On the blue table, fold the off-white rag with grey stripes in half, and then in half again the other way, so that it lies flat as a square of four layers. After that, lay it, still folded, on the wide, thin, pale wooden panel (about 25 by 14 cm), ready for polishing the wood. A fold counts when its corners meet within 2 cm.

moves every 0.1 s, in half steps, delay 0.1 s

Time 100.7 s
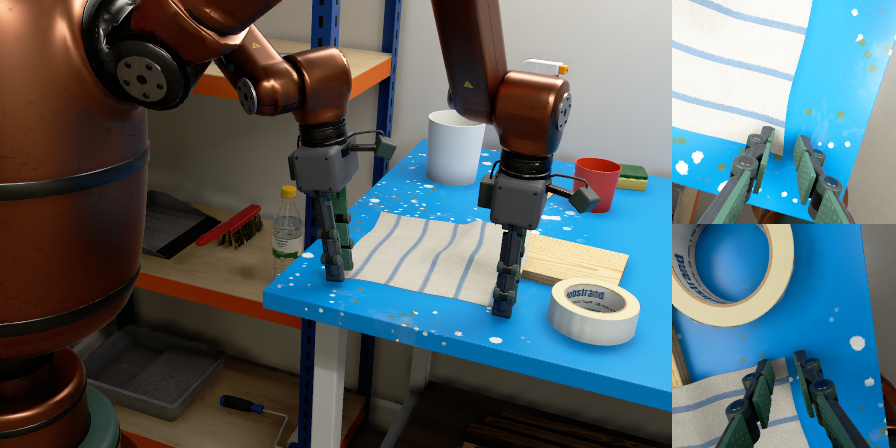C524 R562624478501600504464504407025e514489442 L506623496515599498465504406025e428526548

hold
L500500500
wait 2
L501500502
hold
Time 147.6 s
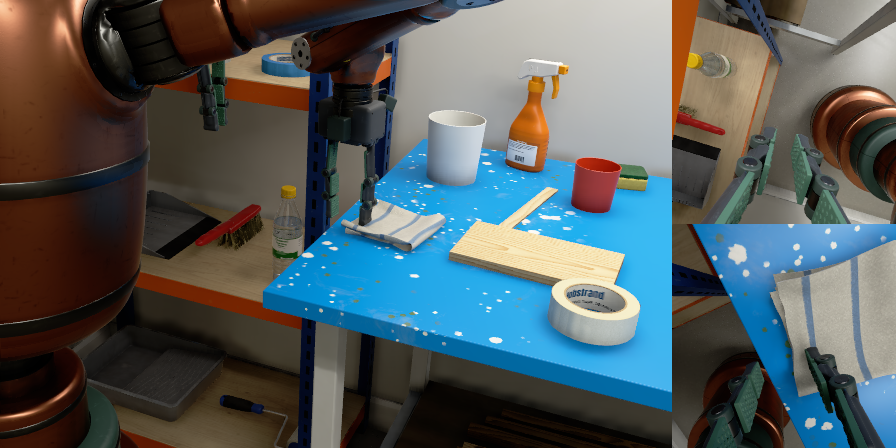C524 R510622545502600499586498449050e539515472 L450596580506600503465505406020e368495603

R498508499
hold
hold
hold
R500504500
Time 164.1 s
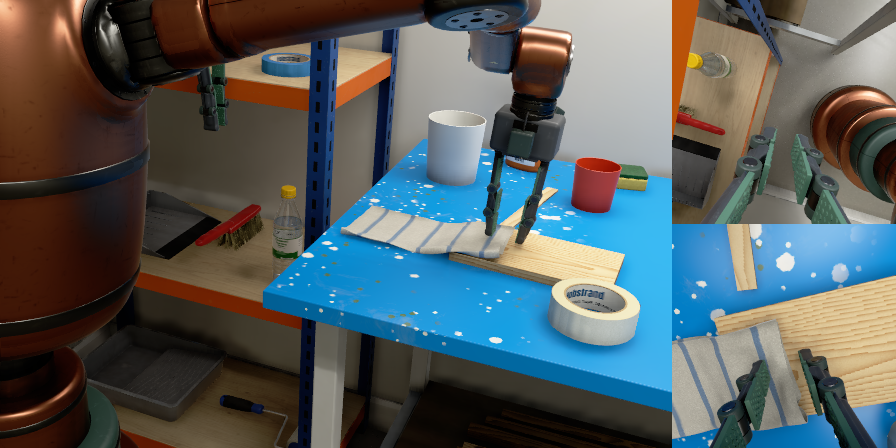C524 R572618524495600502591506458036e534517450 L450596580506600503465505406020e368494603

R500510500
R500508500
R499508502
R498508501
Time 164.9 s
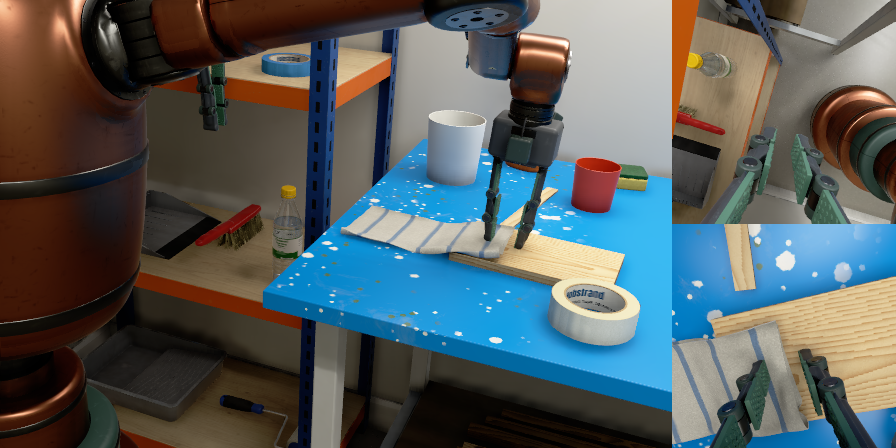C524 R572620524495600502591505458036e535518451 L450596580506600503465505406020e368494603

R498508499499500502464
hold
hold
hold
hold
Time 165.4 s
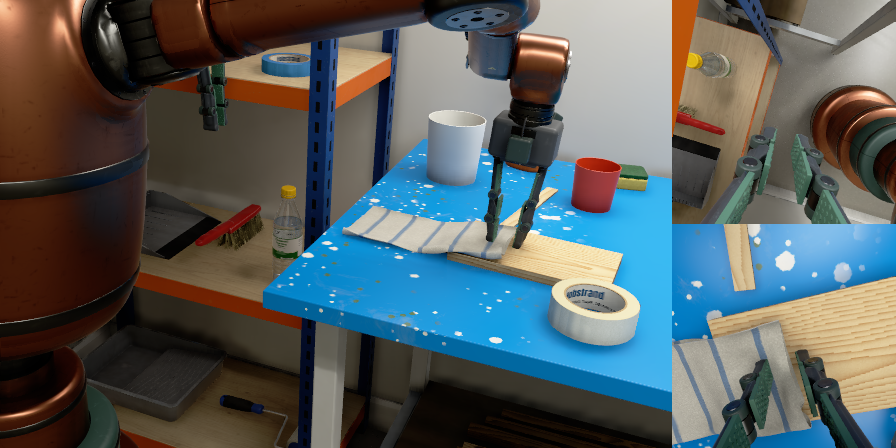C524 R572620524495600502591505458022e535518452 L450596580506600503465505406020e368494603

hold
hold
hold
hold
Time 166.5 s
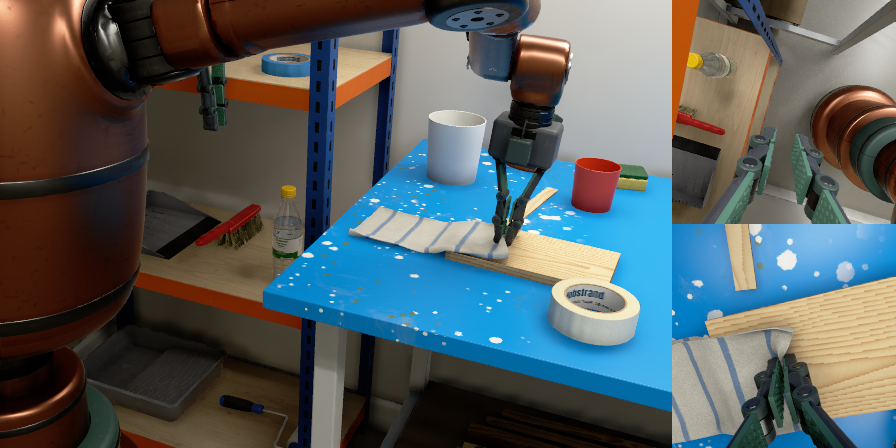C524 R572621524494600502591506458003e535518451 L450596580506600503465505406020e368494603

R452434521489500474500
R440422528484500468500
R430426533484500464500
R422438537482500461500
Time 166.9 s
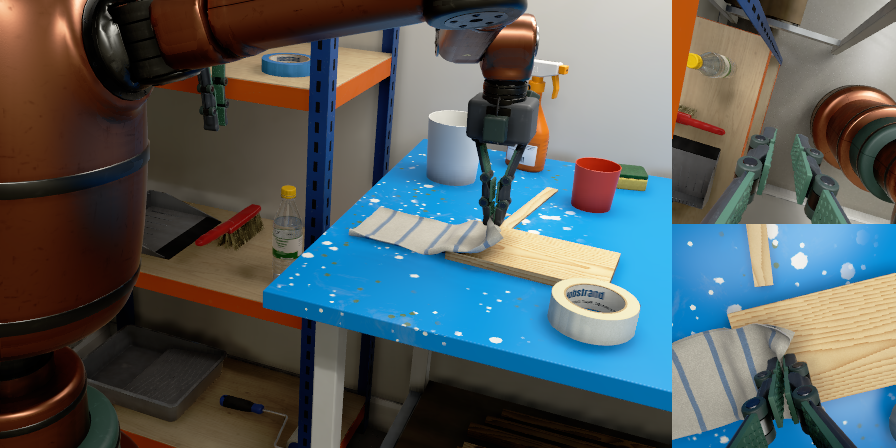C524 R564610528510599496590489458003e534517449 L450596580506600503465505406020e368494603

R415452541480500461500
R408466543480500461500
R405484545480500461500
R403500546482500461500e525498641
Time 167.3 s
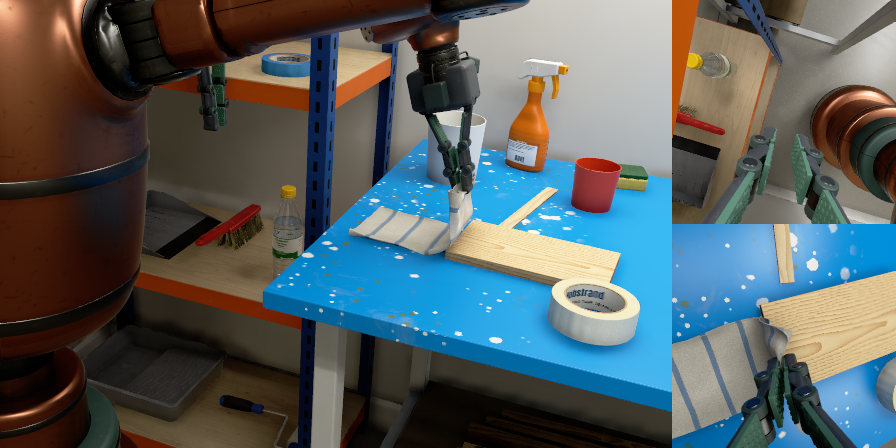C524 R547602536535592484584462461003e537516461 L450596580506600503465505406020e368494603

R405520545484500464500e519504660
R408534543483500466500e510510676
R413550539484500468500e497522685
R420560537486500471500
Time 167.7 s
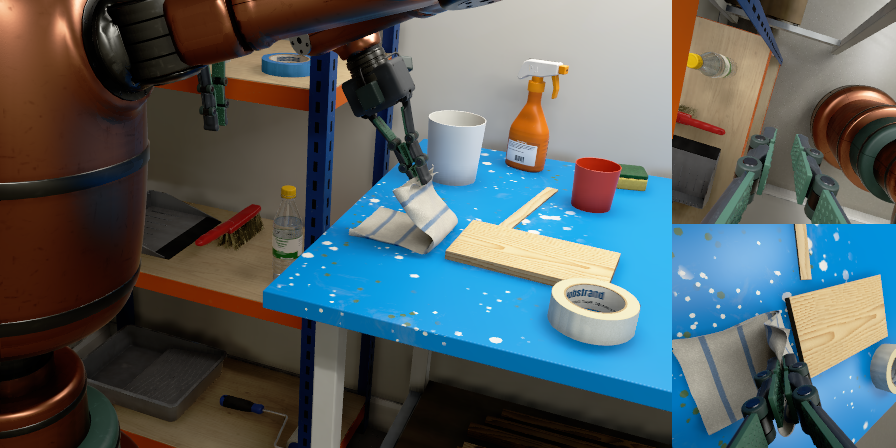C524 R532607543553581475573441466003e540517490 L450596580506600503465505406020e368494603

R430564531488500476500
R441564524491500481500
R454556520494500486500e469530610
R467546513497500491500e469514585
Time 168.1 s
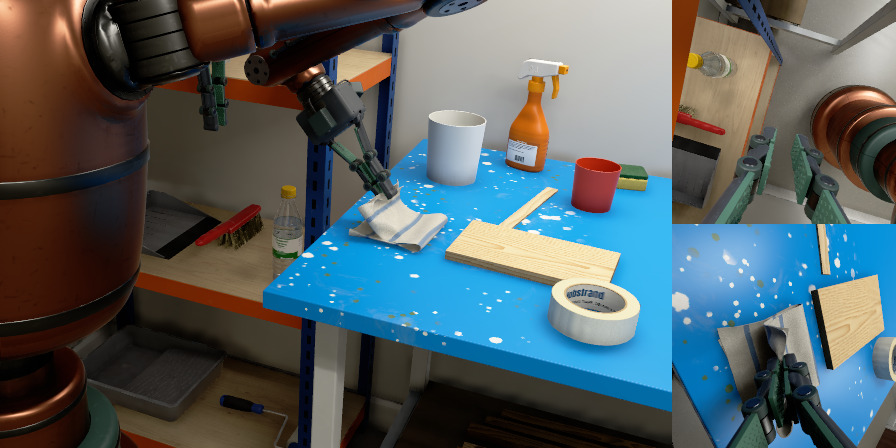C524 R522617548562572470566431469003e536525515 L450596580506600503465505406020e368494603

R481528509e476498553
Re488500526
R496504501500500500500
hold
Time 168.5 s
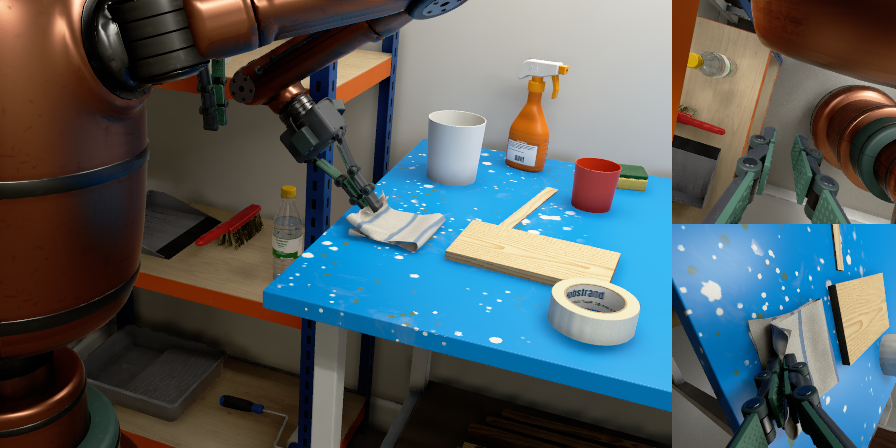C524 R519621549565570469563428470003e533525522 L450596580506600503465505406020e368494603

hold
hold
R500500500500500500517
R501500498
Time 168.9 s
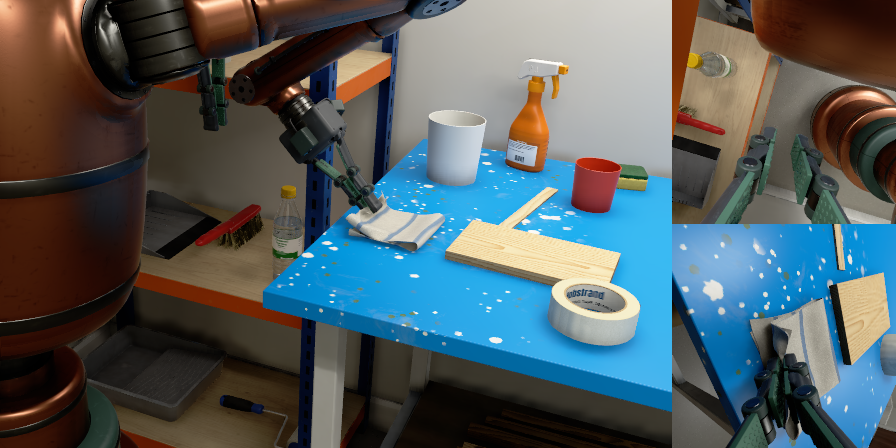C524 R519622549565570469563428470005e533525522 L450596580506600503465505406020e368494603

hold
hold
hold
hold
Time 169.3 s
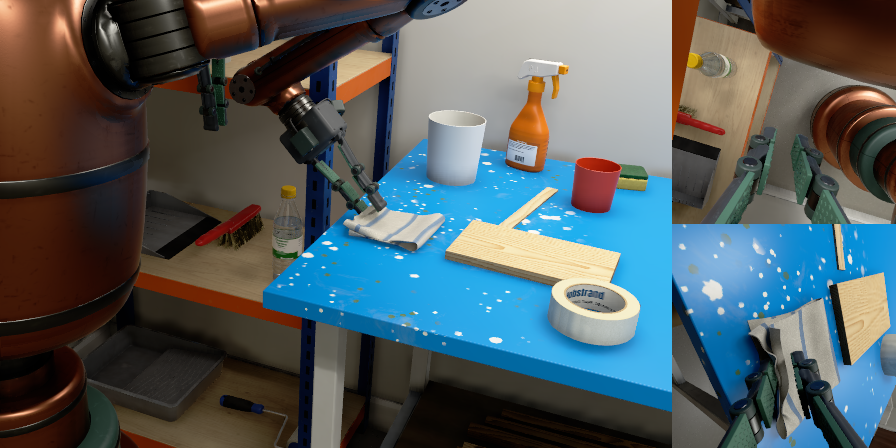C524 R519622549565570470563428470020e533525522 L450596580506600503465505406020e368494603

R498494501507500512500
R495484503516500536500
R493472502526500560500
R494464500533500572500
R496458501536500575500
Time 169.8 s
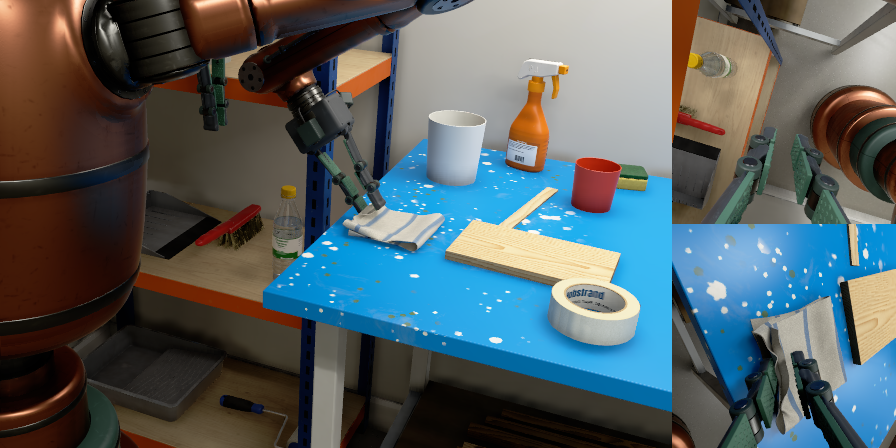C524 R518619549548585476577447464020e539519501 L450596580506600503465505406020e368494604

R500452500537500578500
R502456501531500564500
R502468501522500540500
hold
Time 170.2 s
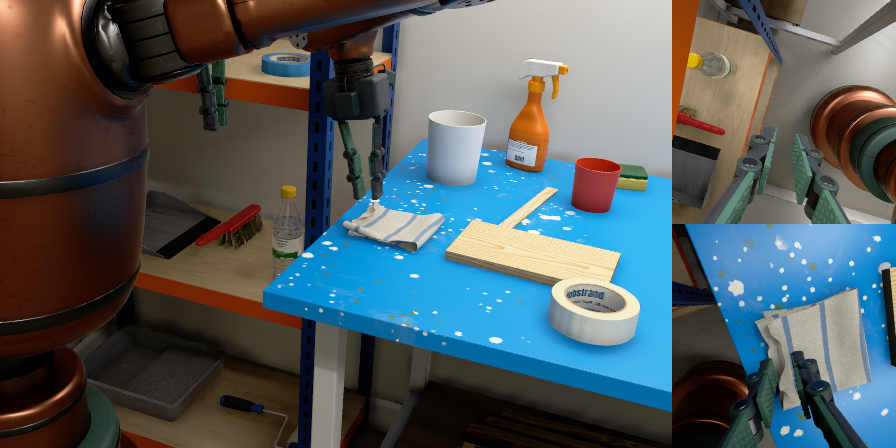C524 R518611549507600497590492458020e539515471 L450596580506600503465505406020e368494604

hold
hold
R500500500
hold
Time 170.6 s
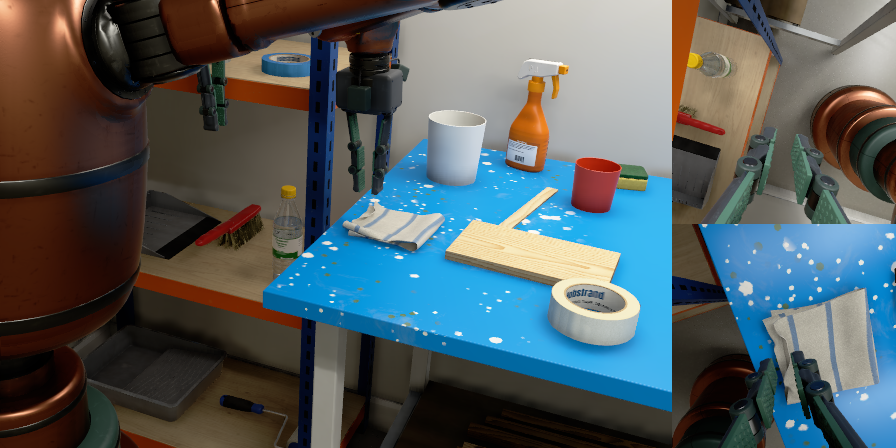C524 R518611550505600498591494458020e539515470 L450596580506600503465505406020e368494603

hold
hold
R500500500
hold
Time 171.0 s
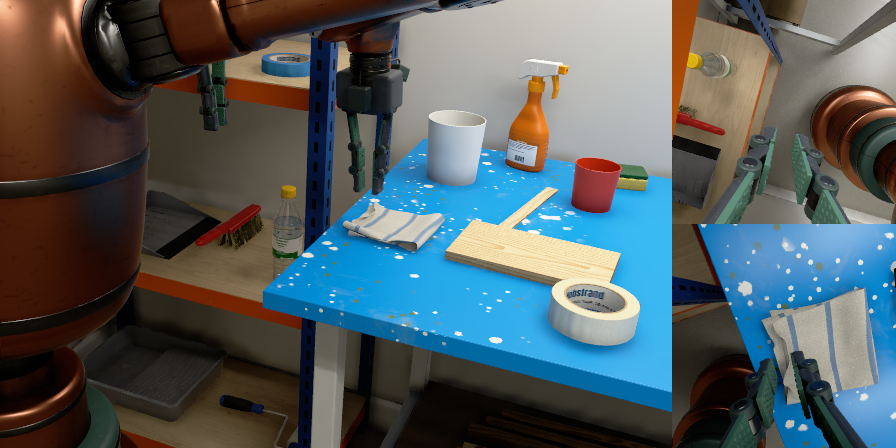C524 R518611549505600498590494458020e539515470 L450596580506600503465505406020e368494603

hold
R517510499499500502480
R535520496501500504500
R545534495
R541542496
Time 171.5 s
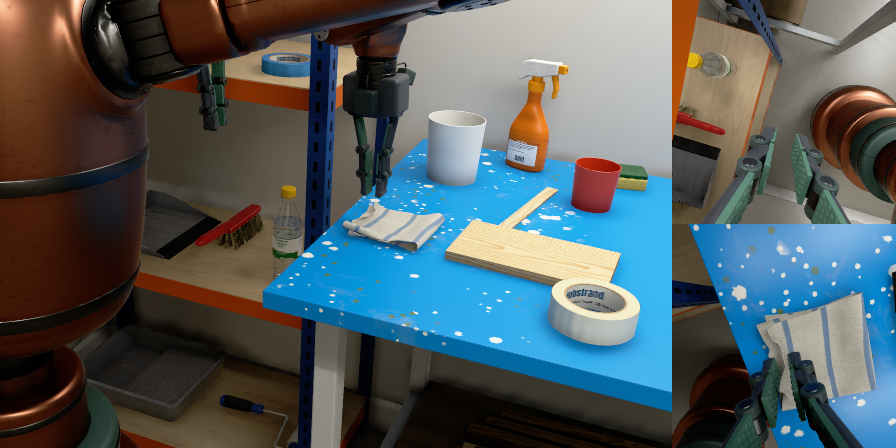C524 R523614549503600498591496458005e539516469 L450596580506600503465505406020e368494603

R522548502501500502500
R500548508
R479536515
R468522516
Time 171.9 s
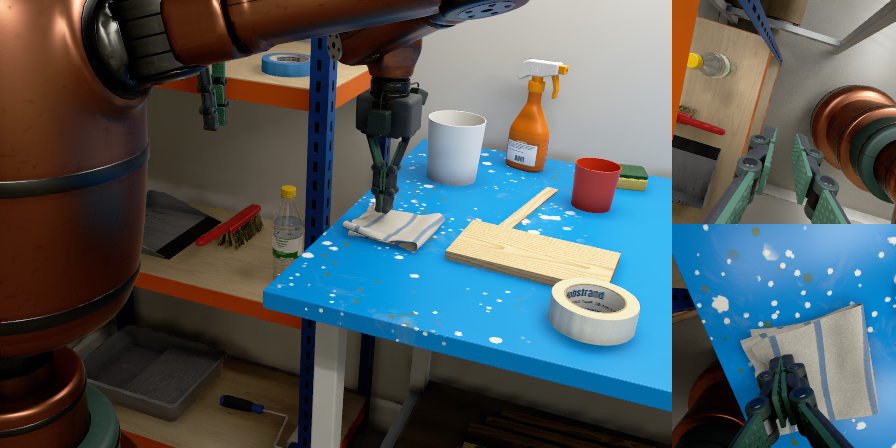C524 R524622550502600498591497458000e540518472 L450596580506600503465505406020e368494603

R471512512
R479510506
R491508503
R498502501
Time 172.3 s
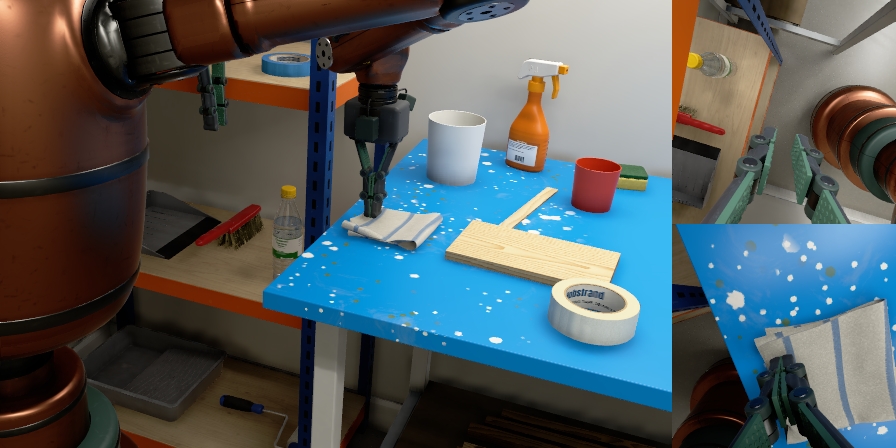C524 R521624552502600498591497458000e540519475 L450596580506600503465505406020e368494603

R498478499
R501454496
R518442476503500503500
R539446453504502507500
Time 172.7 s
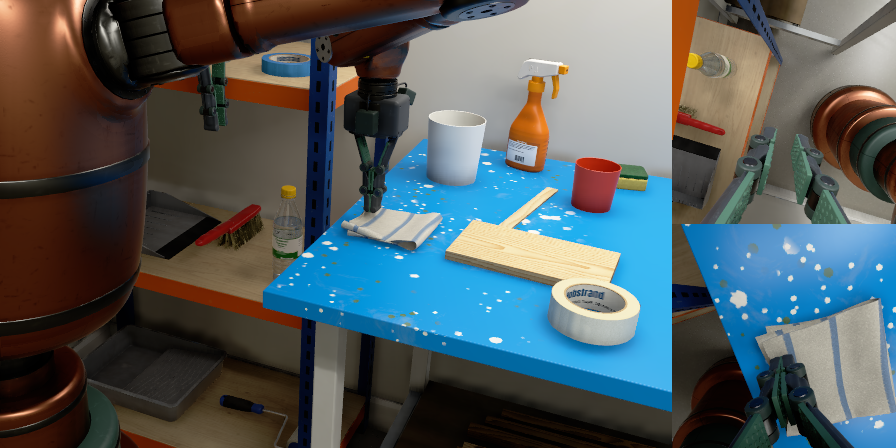C524 R521618551502600499591498458000e539518471 L450596580506600503465505406020e368494603

R562458433505502510500
R574470428505502512500
R577482437505500512500
R574492449503500511500
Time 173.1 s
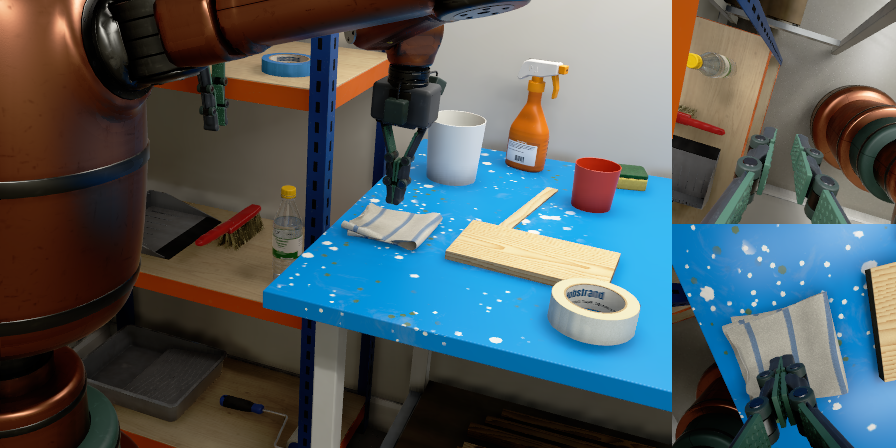C524 R532612540495600502590505457000e535516454 L450596580506600503465505406020e368494604

R565500463503500509500
R552502472
R534502483
hold
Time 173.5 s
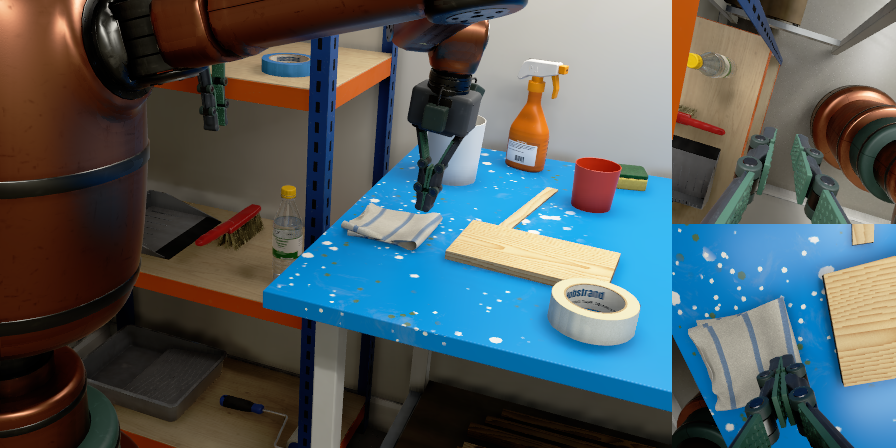C524 R542613534491599504590510457000e533516449 L450596580506600503465505406020e368494603

R504500499500500500500
hold
R498500499
hold
R498510499500500500536
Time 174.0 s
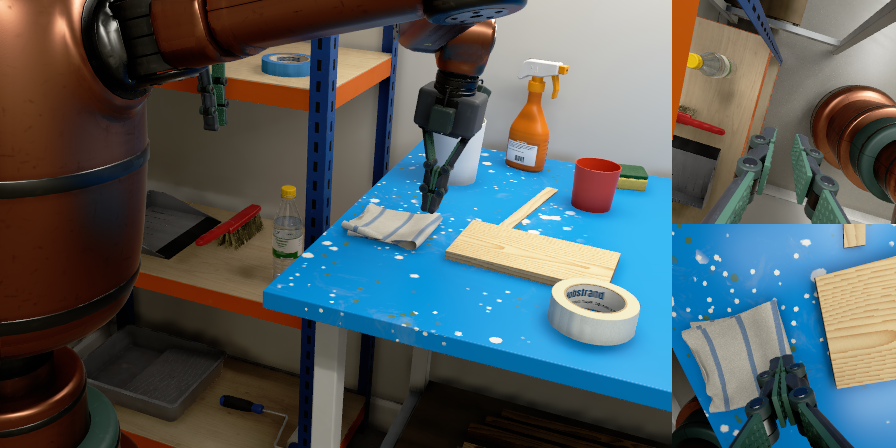C524 R543613534491599504590510457000e533516448 L450596580506600503465505406020e368494603

R499528504500498500500
R498544506
R501548504
R499538502500498500500
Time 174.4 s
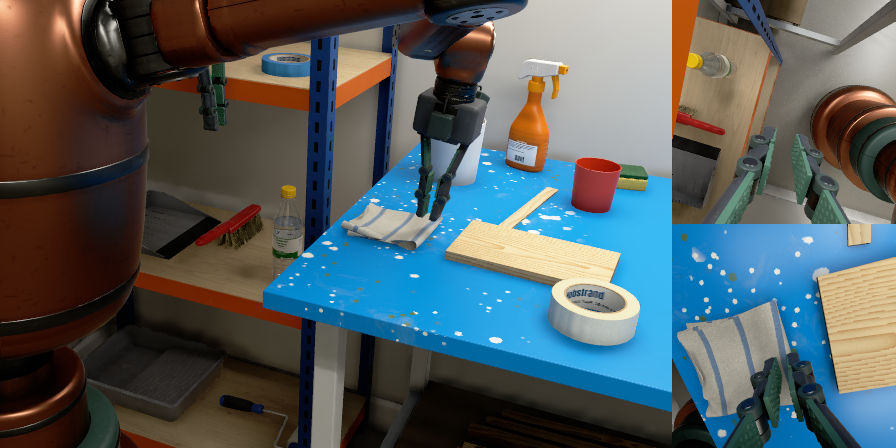C524 R543618535491599504590510458018e535517451 L450596580506600503465505406020e368494603

R500520500
hold
hold
R500500500
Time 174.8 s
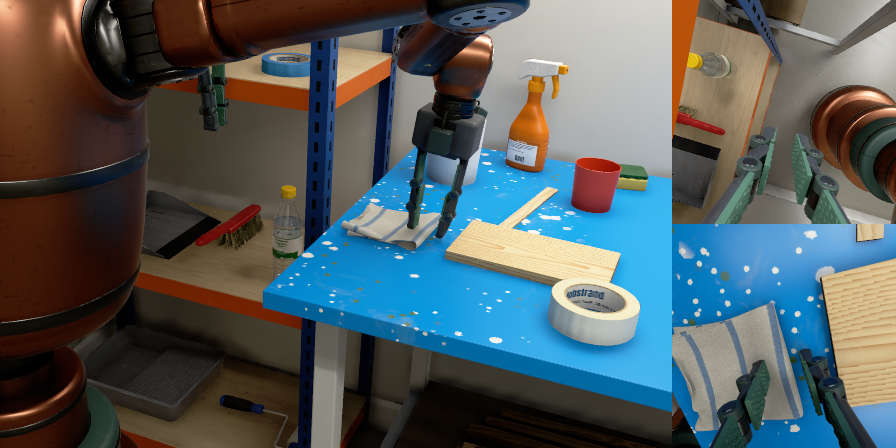C524 R543621535490599504590510458036e535517452 L450596580506600503465505406020e368494603

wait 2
R498502499
R498506499
R498508499
R498508501
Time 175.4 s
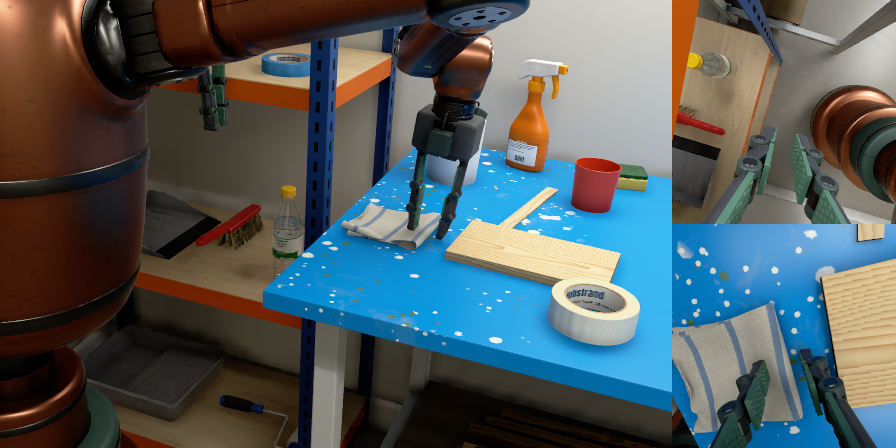C524 R543622535490599504590510459036e535517453 L450596580506600503465505406020e368494603

R498508501
R498508499
R498506499
hold
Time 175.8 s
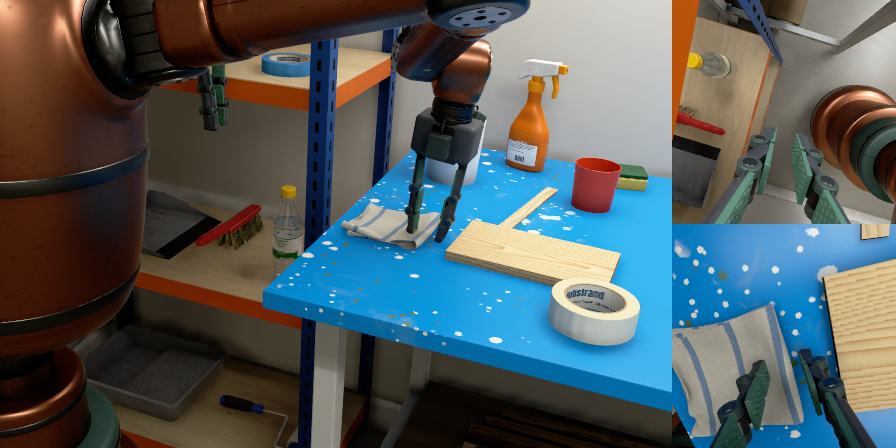C524 R542623535491599504590510459036e535517453 L450596580506600503465505406020e368494603

hold
R500504500
R500506500500500500500
hold
hold
R498506499
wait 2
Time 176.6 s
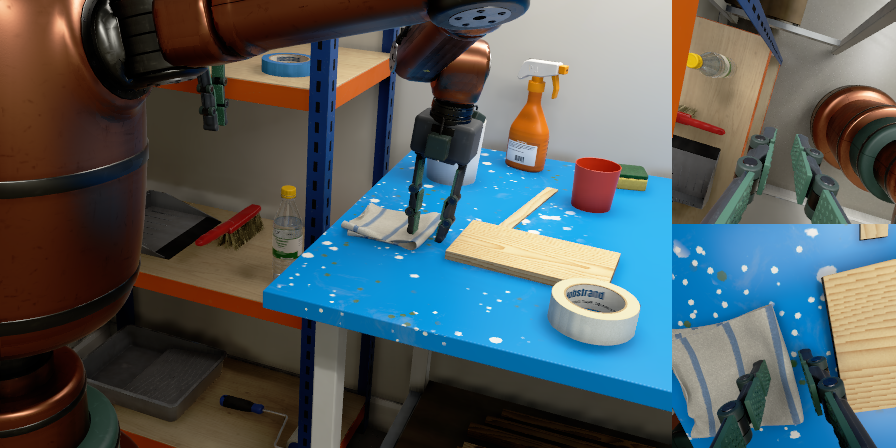C524 R542623535491600504590509458036e535517453 L450596580506600503465505406020e368494603

R498506499500500500464
hold
hold
R498506499501500502500
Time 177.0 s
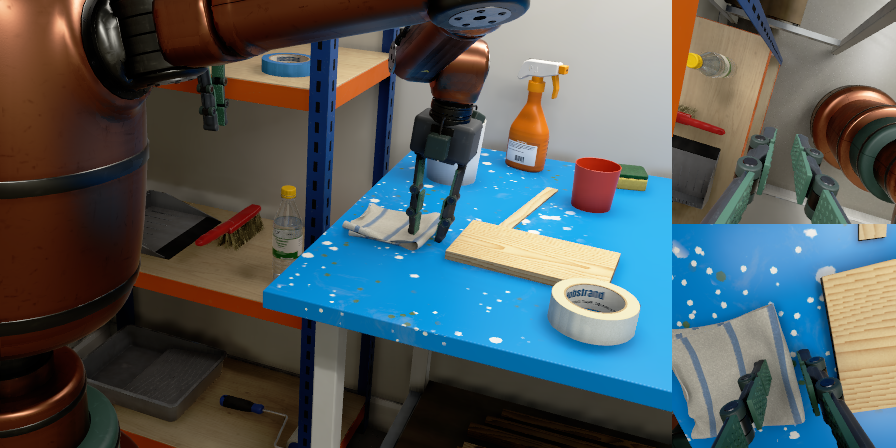C524 R543624535492600504590509458026e535517453 L450596580506600503465505406020e368494603

hold
hold
hold
hold
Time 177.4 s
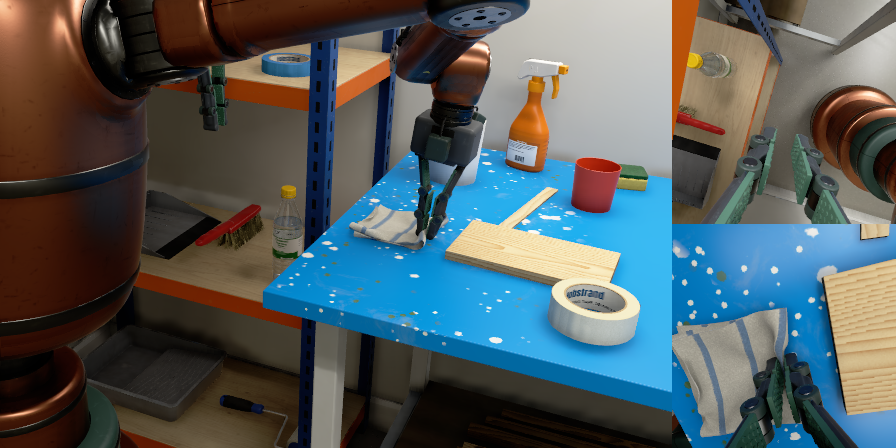C524 R543624535491600504590510458004e535517453 L450596580506600503465505406020e368494603

hold
hold
R498504499
hold
hold
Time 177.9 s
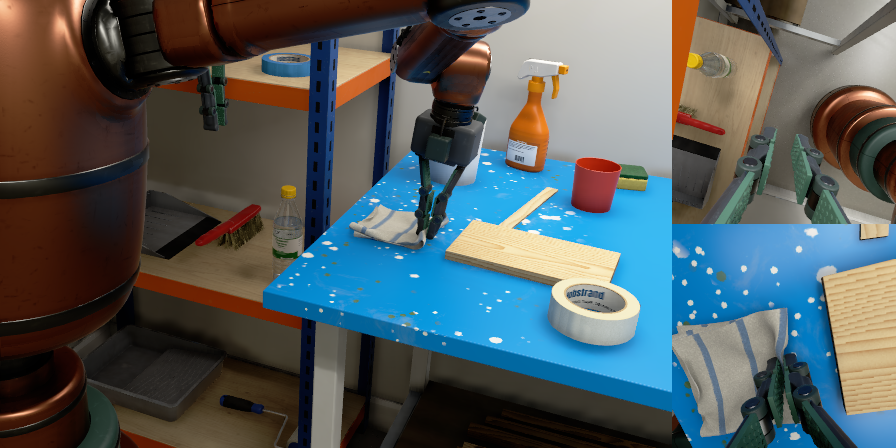C524 R543624535491600504590510458004e535517453 L450596580506600503465505406020e368494603

hold
R515486492
R534466483
R555446477499500502500
R562438475501500504500
R561440478502500509500
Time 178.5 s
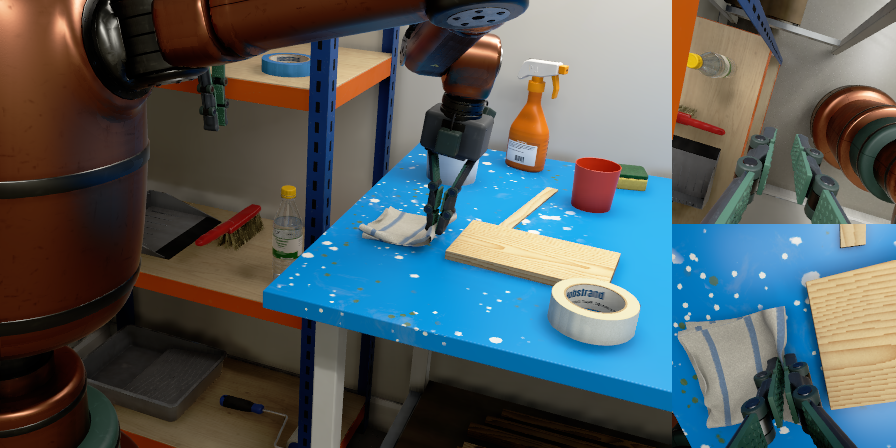C524 R549618532490599504590511458003e534516449 L450596580506600503465505406020e368494603

R553448482503502509500
R534466489
R516482494
R503494497499500502500
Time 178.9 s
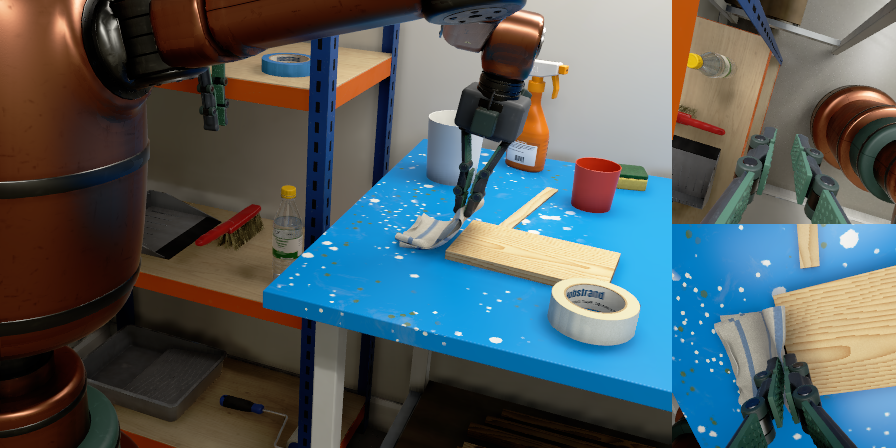C524 R557610529486599506589516458003e533516447 L450596580506600503465505406020e368494603

hold
hold
hold
R524500488503502503500
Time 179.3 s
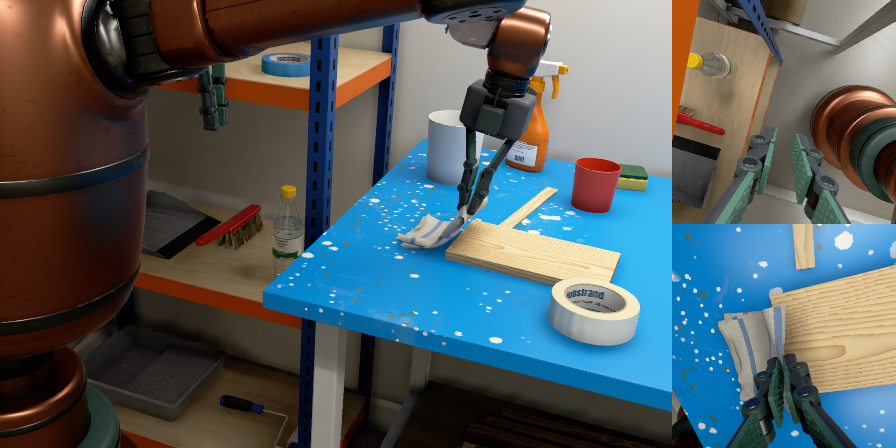C524 R557610529485599506589516458003e533516447 L450596580506600503465505406020e368494603

R551502476505502506500
R577504465505504510500
R587506459507504512500
R590508458505504510500
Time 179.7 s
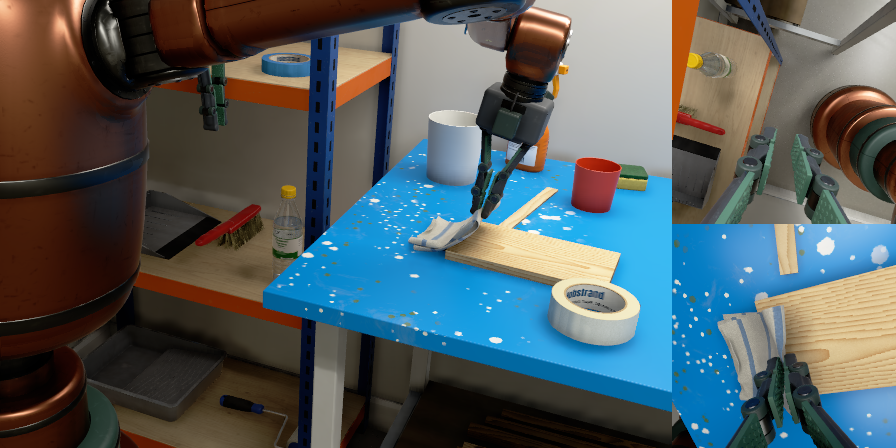C524 R568611524480598510588522457003e533516448 L450596580506600503465505406020e368494603

R588512457504504507500
R588518455503502505500
R586522457503502505500
R584526456
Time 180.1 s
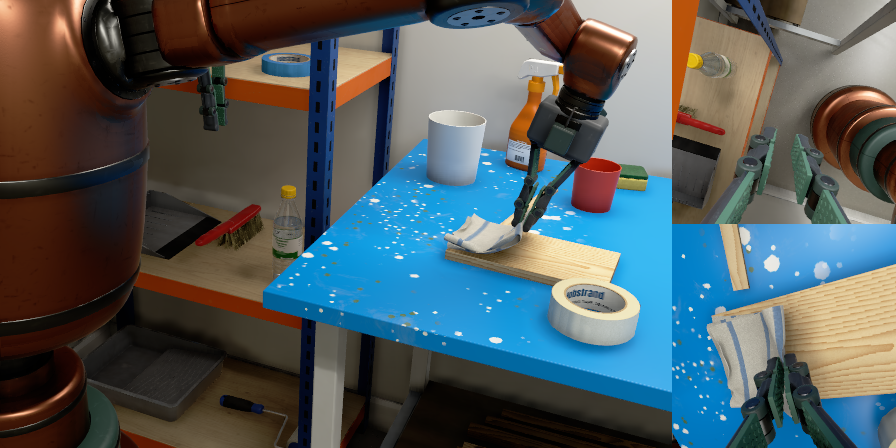C524 R581613518476596512586527456003e536518454 L450596580506600503465505406020e368494603

R579526459501502502500
R567524464
R552518472502500501500e515514546
R532510483e511508533
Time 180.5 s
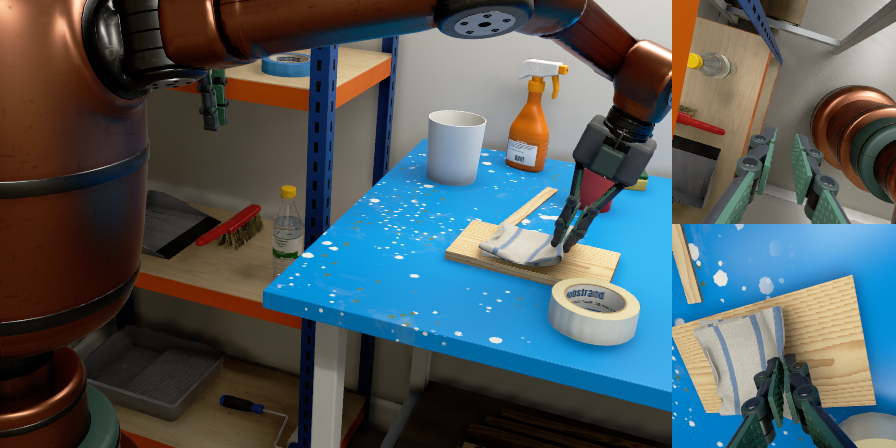C524 R594617511474596513585529456003e539521462 L450596580506600503465505406020e368494603

R517504492e506506516
Re503504505
hold
hold
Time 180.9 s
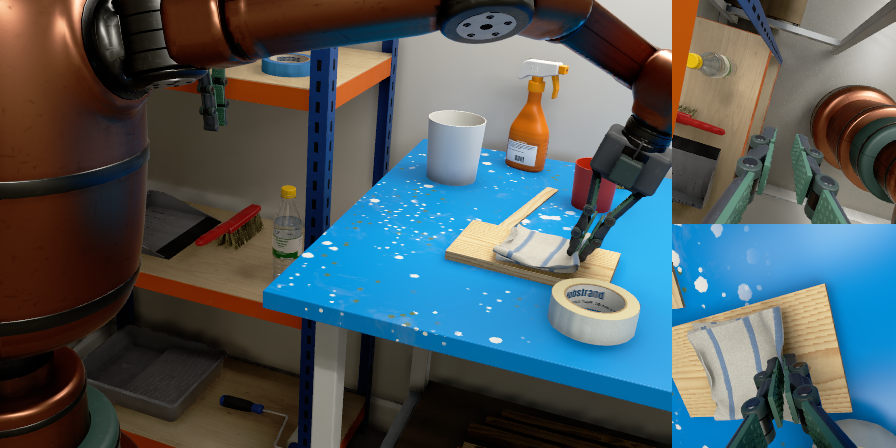C524 R597619510474596514585529456003e540522464 L450596580506600503465505406020e368494603

R498498499
R498498499500500500517
hold
hold
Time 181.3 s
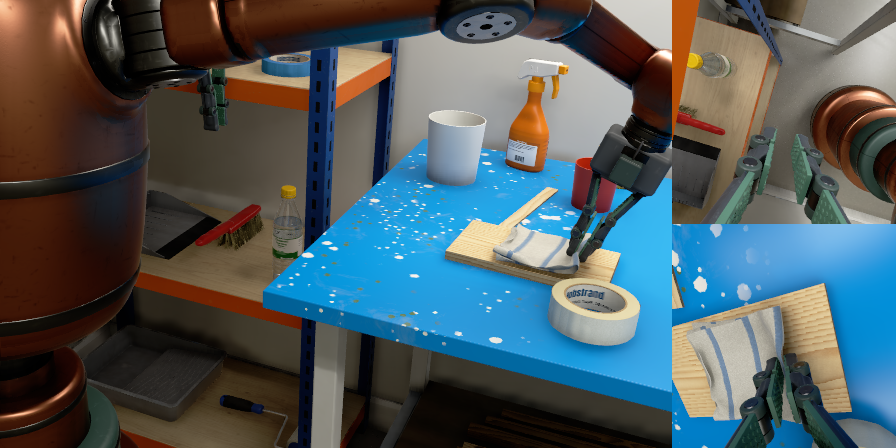C524 R597618510474596514585529456013e539522464 L450596580506600503465505406020e368494603

hold
hold
hold
R501494498
R505486497
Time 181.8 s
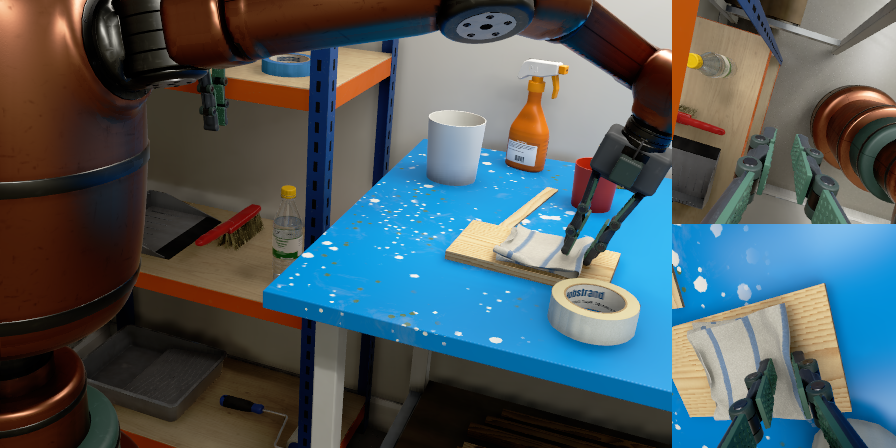C524 R597618510474596514585529456021e539522464 L450596580506600503465505406020e368494603

R510482495
R515486492
R517500491
R520516489
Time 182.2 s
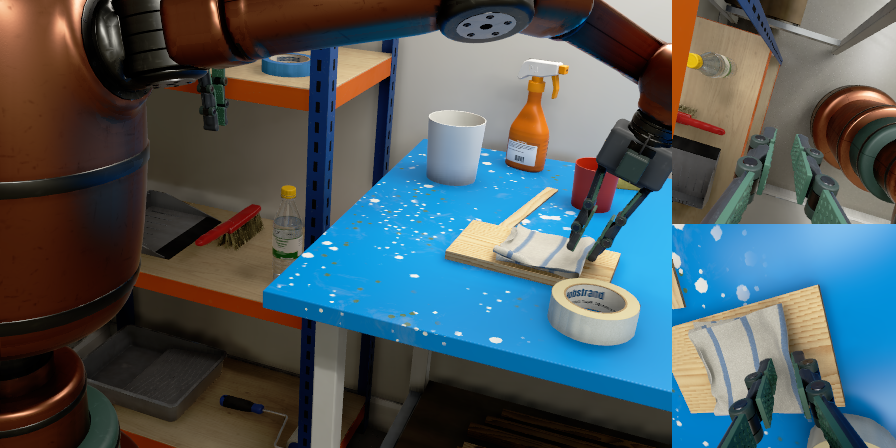C524 R600617508474596514585529456021e540522465 L450596580506600503465505406020e368494603

R515522492
hold
R501492498
R496458501
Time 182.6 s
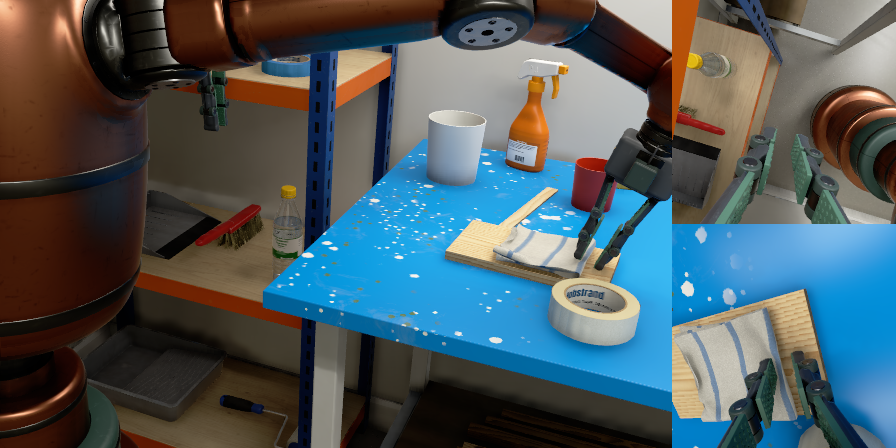C524 R601619507474596514585530456021e541524468 L450596580506600503465505406020e368494603

R485446514495500494500
R475456536489502482500
R462476558484500470500
R458486571482500463500
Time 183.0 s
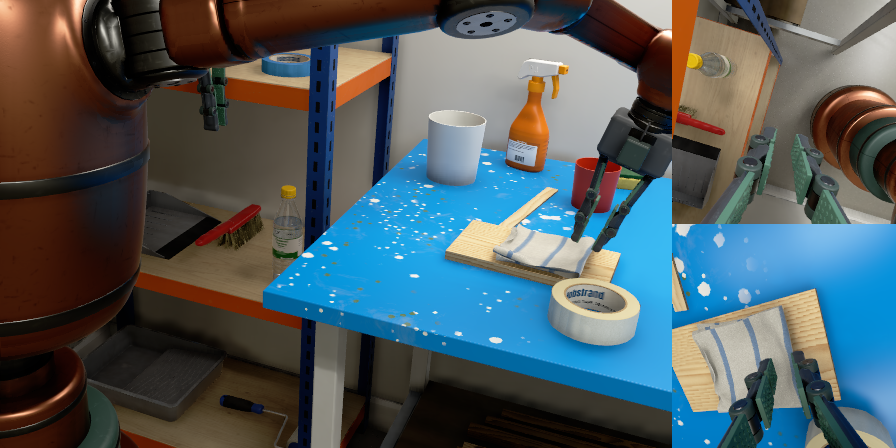C524 R598612512482598509587520455021e538519461 L450596580506600503465505406020e368494603

R457494573482500463500
R457504568485500466500
R459520561489500474500
R461540547
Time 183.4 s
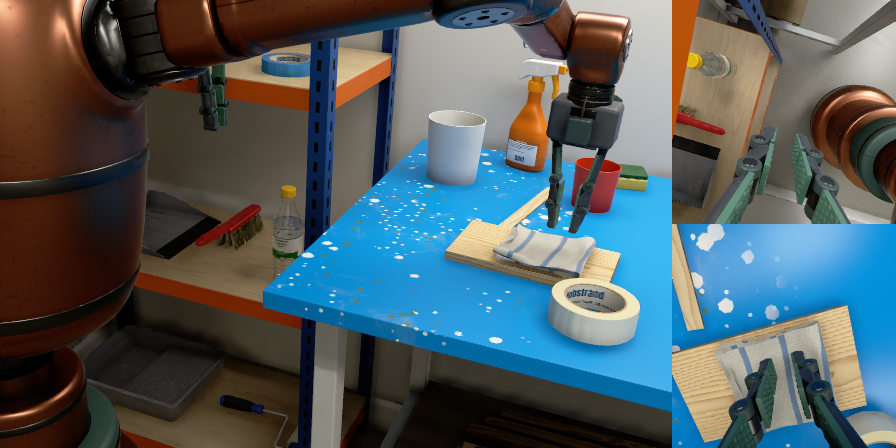C524 R590613525503600498589496454021e537518458 L450596580506600503465505406020e368494603

R460544536
R458534529
R464518523
R475510513
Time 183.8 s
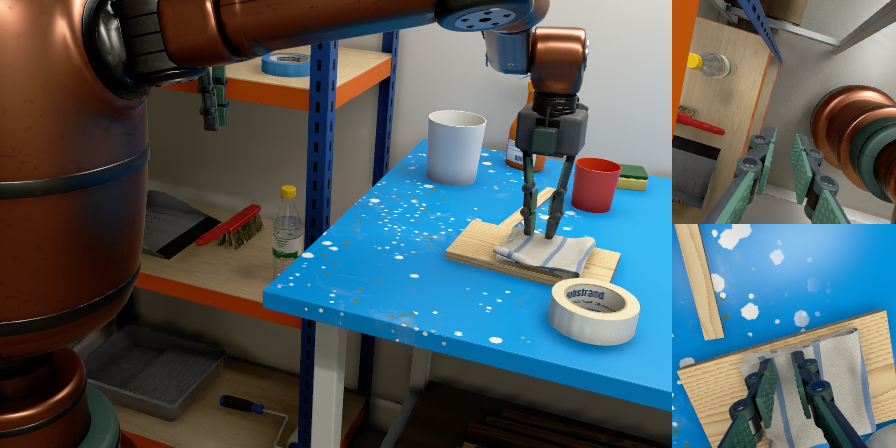C524 R584619530504600498589495454021e538519460 L450596580506600503465505406020e368494603

R486508504
R494508500
R498492499
R499466498
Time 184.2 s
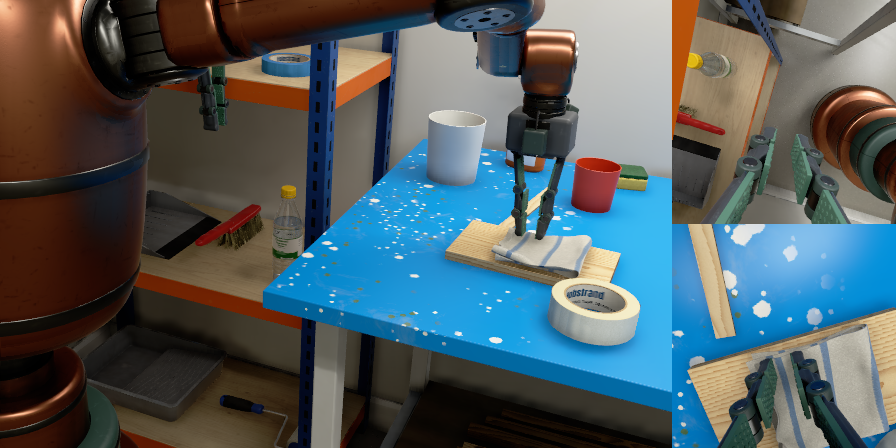C524 R583619530504600498589495454020e538519460 L450596580506600503465505406020e368494603

R507440492
R517420478
R520430475
R515456479
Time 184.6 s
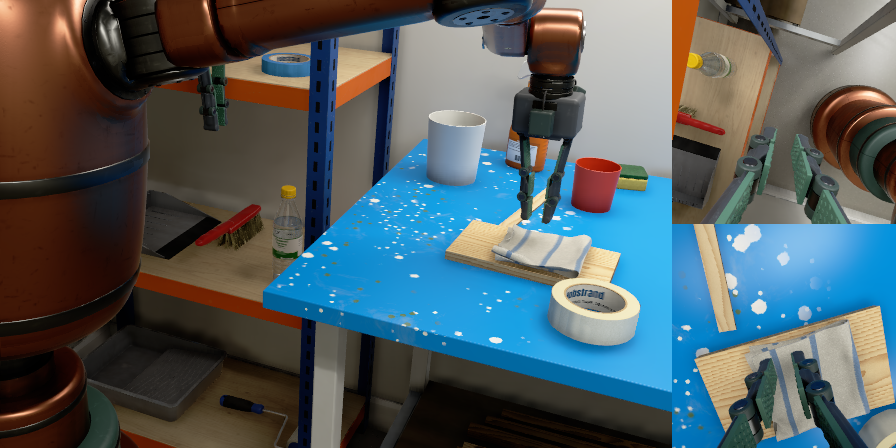C524 R585608527504600498589495454021e536517456 L450596580506600503465505406020e368494603

R507482492
hold
hold
hold
